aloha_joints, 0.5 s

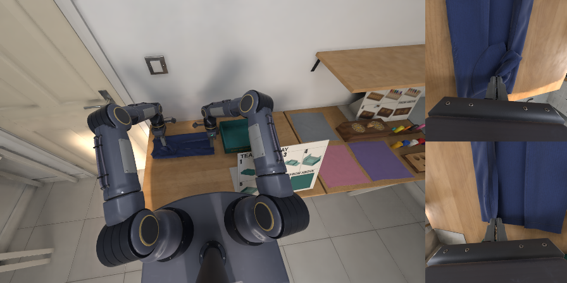R joints -4 76 10 65 -27 68 -61, 499 -67 36, -37 0 -93, 93 1 -37, 2. L joints 6 71 1 58 -22 73 -81, 539 219 48, -37 -1 -93, -93 1 37, 2. Torso joints 589. Base. Head -8 58. Camera 43 -9 808, 52 -7 -85, -14 -99 0
[0.102, 1.243, 0.016, 1.017, -0.388, 1.274, -1.414, 0.01, -0.068, 1.322, 0.181, 1.136, -0.473, 1.192, -1.066, 0.02, 0.589, 0.000, 0.000, 0.000, -0.138, 1.011]

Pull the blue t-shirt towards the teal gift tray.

[0.106, 1.323, 0.015, 0.893, -0.382, 1.353, -1.435, 0.01, -0.062, 1.375, 0.187, 1.026, -0.460, 1.271, -1.106, 0.00, 0.589, 0.000, 0.000, 0.000, -0.140, 1.011]
